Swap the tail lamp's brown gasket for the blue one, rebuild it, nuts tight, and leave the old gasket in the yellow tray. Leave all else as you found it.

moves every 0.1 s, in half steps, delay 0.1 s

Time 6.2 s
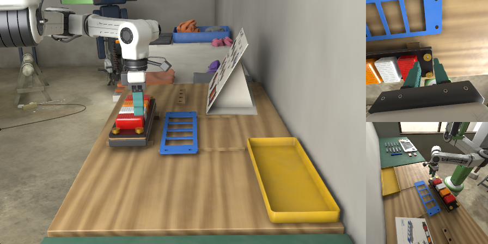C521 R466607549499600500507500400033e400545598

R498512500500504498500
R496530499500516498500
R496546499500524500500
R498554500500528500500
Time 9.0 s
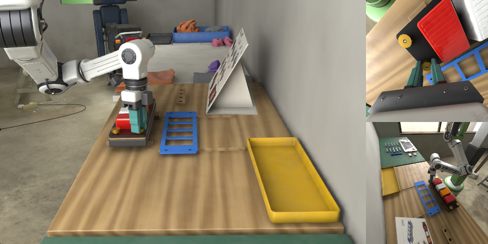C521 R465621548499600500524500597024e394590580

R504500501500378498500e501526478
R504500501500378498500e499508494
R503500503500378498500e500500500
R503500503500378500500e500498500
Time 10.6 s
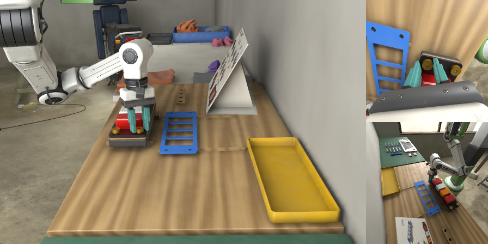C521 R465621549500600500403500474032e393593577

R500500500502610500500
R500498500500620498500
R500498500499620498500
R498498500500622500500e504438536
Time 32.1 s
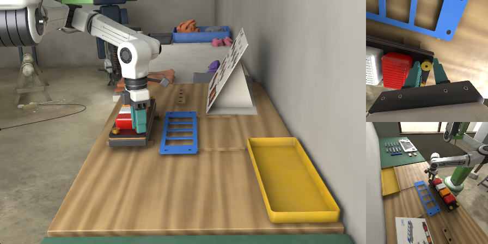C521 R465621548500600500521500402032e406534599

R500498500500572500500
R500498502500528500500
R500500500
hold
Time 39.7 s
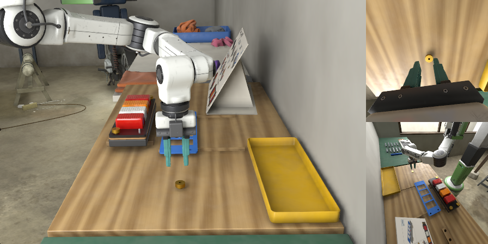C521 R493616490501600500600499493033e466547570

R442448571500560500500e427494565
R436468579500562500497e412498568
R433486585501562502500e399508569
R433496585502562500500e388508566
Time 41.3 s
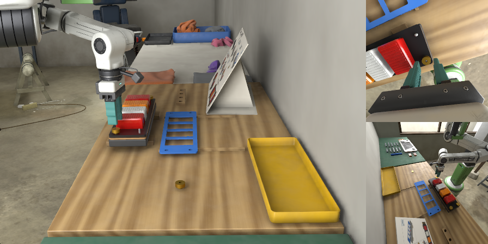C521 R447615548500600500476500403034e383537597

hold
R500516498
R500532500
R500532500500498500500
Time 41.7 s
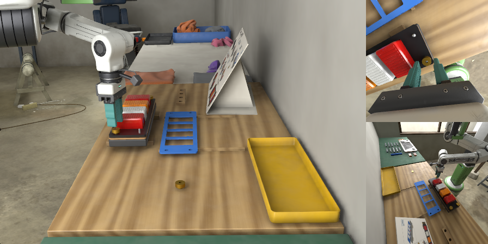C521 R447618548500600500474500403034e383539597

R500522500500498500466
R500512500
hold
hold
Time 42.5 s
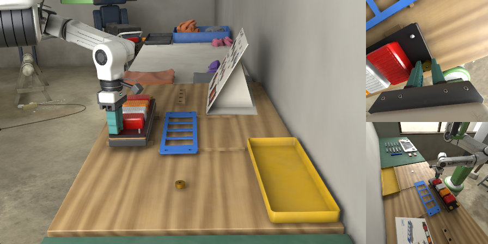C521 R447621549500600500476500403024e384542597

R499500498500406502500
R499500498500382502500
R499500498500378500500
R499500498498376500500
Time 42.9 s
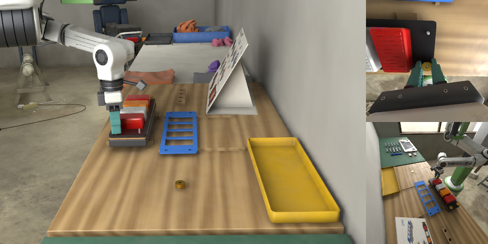C521 R447621549500600500541500409024e380551595

R499500496498376500500e478566478
R499500496498378500500
R499500496498378500500
R499500496498376500500
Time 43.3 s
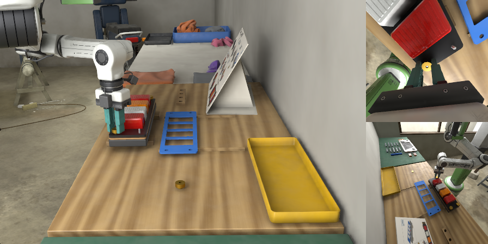C521 R447621549500600501597500474024e376563591

R501500496498376500500e485572466
R501500496498378500500
R501500496498378500500
R501500496498376500500
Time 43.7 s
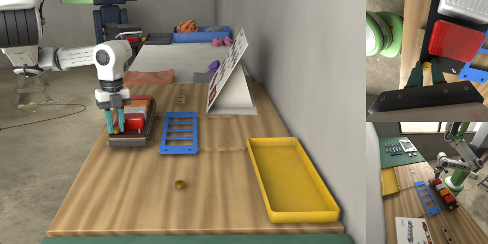C521 R447621549500600501581500559024e374577584

R501500496498376500500
R503500497498382500500
R503500497499386498500e499540469
R503500497499388498500e496514489
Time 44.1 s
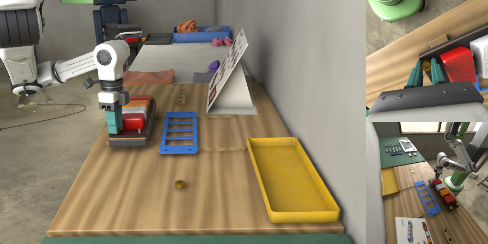C521 R447621549499600501507499600024e374589576

R502500499499388498500e498500500
R502500499498388500500e498500500
R502500499498388500500e499504496
R502500499498388500500e499506496
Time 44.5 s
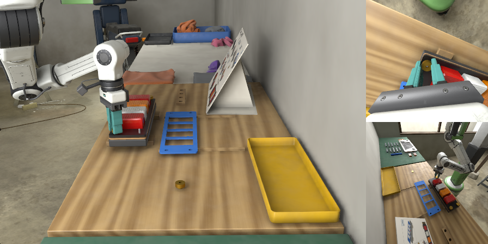C521 R447621548499600500433499574024e374589575

R502500499499388498500e499504498
R502500499500388498500e498500500
R500500498500388500500e500502498
R500500498498396500515e498508491
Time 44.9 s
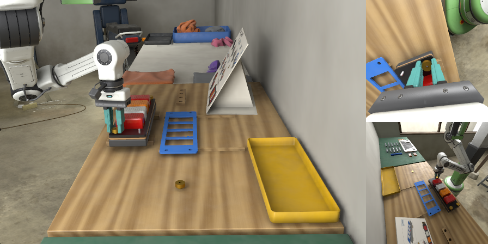C521 R447621548500600500400500502024e374590575

R500502500498434500508
R500502500500474500500
hold
R500498498500508500500
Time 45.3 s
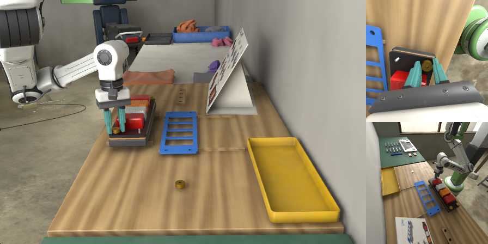C521 R447622548500600500407500463038e374591574

R500498498500550498500
R500498500500594498500
R500500502500616500500e498428551
R500500500500622500500
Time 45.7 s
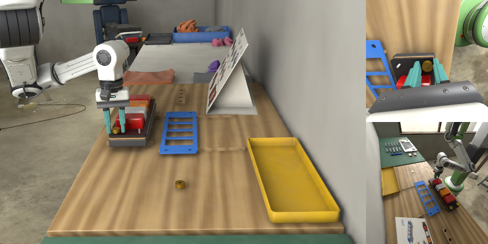C521 R447621548500600500400500508032e373582581

R500498500500622500500
R498498500500622500500
R500500500500620500500
R500500500500620500500
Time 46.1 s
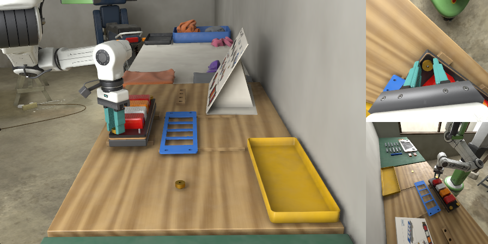C521 R447621548500600500443500582032e375567589

R500498500500622500500
R500498500500622500500
R500500500500622500500
R500500500500622500500
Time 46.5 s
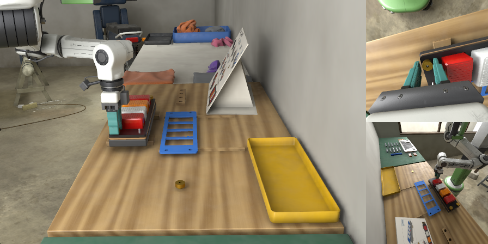C521 R447621548500600501528500596032e379555594

R498498500498622500500
R500498500498622500500
R500500500500620498500
R500500500500620498500
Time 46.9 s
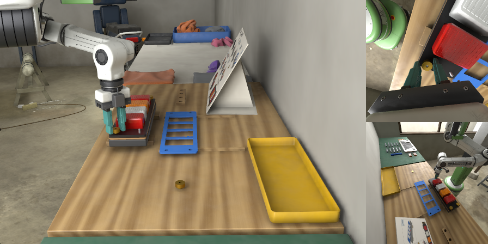C521 R447621548500600500596500528032e383543597

R500498500500622498500e527442506
R500498500500622500500
R500500500500622500500
R500500500500622500500
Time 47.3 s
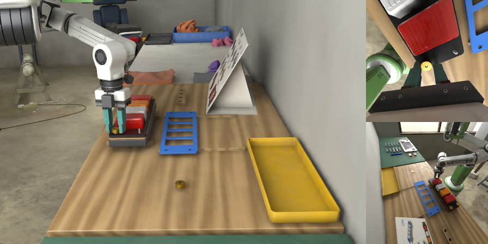C521 R447621548500600500588500452032e390531598

R498498500500622498500
R500498500500622498500
R500500500500620500500
R500500500500612500468
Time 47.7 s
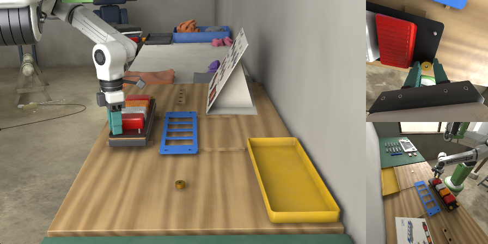C521 R447621548500600500518500402032e396521598

R500498500500572500500
R498498500500528500500
hold
hold
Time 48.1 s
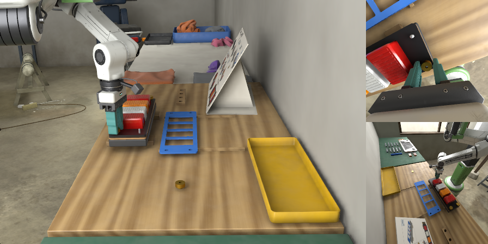C521 R447621549500600500475500403025e398518598

R499500498
hold
hold
R499500498498450500500
R499500498498400500500
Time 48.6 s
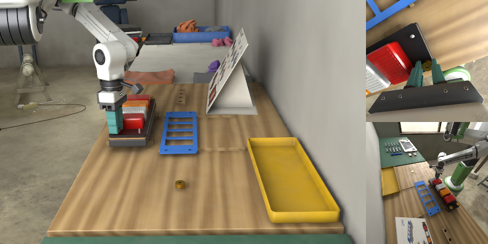C521 R447621549500600500487500401025e397519598

R499500498498378501500
R499500498498376501500
R499500496498376501500
R499500496498376500500
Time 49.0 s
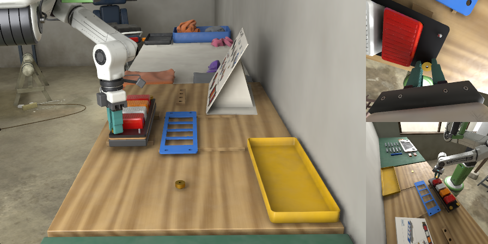C521 R447621549500600501568500427025e391528598

R499500496498376500500
R499500496498376500500
R499500496498376500500
R501500496498376500500
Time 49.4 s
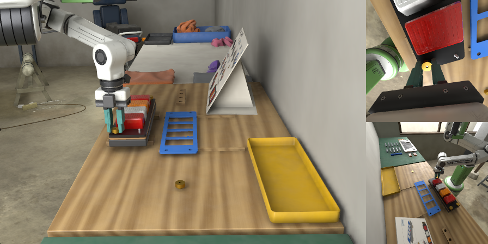C521 R447621549500600501600500507025e385539597

R501500496498376500500
R501500496498376500500
R501500496498376500500
R501500496498376500500
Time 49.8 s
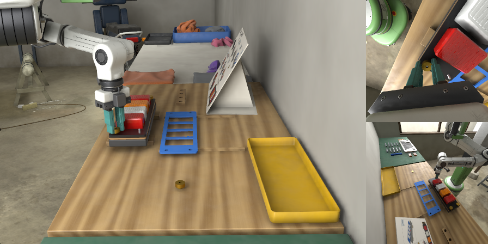C521 R447621549500600501557500582025e380551595

R501500496498376500500
R503500497498376500500
R503500497498376500500e485564478
R503502497499376498500
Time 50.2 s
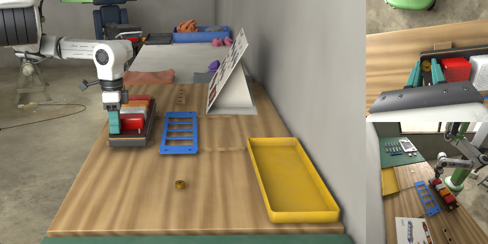C521 R447621549499600500462499593025e376564590

R502502499499376498500
R502502499498376500500
R502502499498376500500
R502502499498374500500
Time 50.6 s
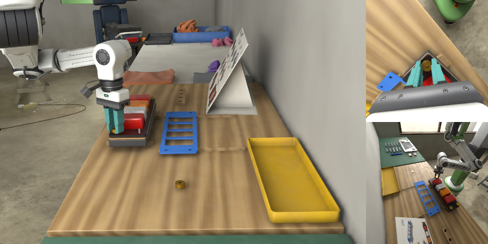C521 R447621548500600500408499540025e374578583

R502502499498374500500
R500502498500384500515e499564452
R500502500500426500507
R500502500498470500500
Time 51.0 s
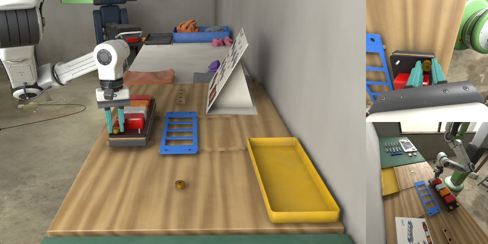C521 R447621548500600500406500465025e374590575

hold
hold
hold
hold
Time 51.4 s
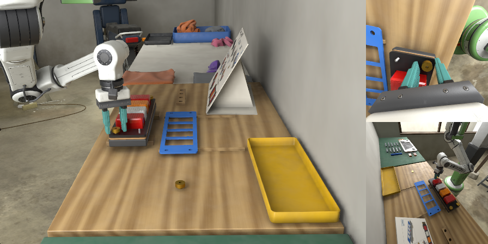C521 R447621548500600500407500464040e373590574

hold
hold
hold
R500498500500508500500
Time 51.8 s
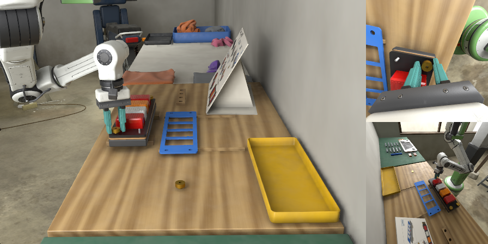C521 R447621548500600500407500463032e373590574

R500498498500548498500
R500500500502594499500
R498500500502616500500
R500498500500620500500
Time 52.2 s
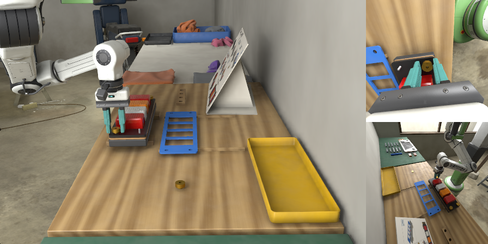C521 R447621548500600501402500519032e373581581

R500498500498622500500e506428543
R500498500500622500500
R500498500500622500500
R499500498500622500500
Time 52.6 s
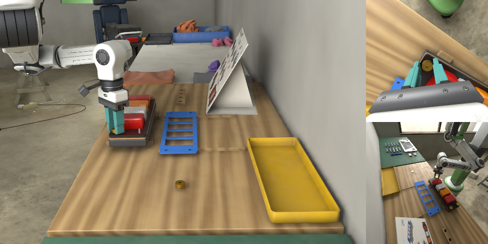C521 R447621548500600500453500588032e376567589

R498500500500620498500
R500498500500620498500
R500498500500622500500
R500500500500622500500
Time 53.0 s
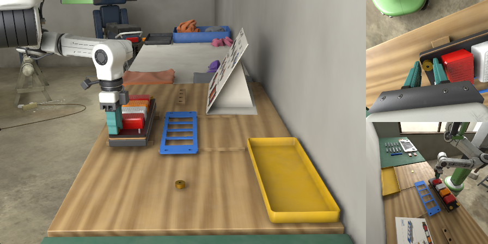C521 R447621548500600500539500592032e379554594

R500500500500622500500
R500498500500622500500
R500498500500622500500
R500500500500620500500
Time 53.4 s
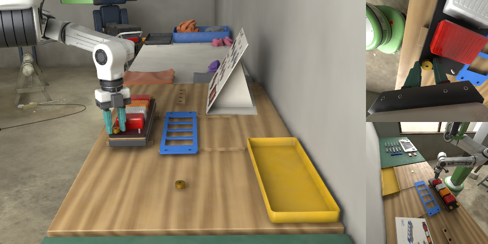C521 R447621548500600500599500517032e384542597

R500500500500620500500
R500500500500622500500e527444508
R500498500499622498500
R500498500499622498500
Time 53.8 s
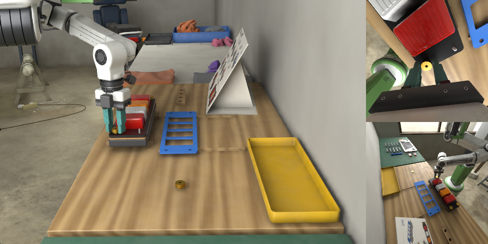C521 R447621548500600500582500443032e390531598

R498500500500622500500
R500500500500622500500
R500500500500622500500
R500498500500612498468
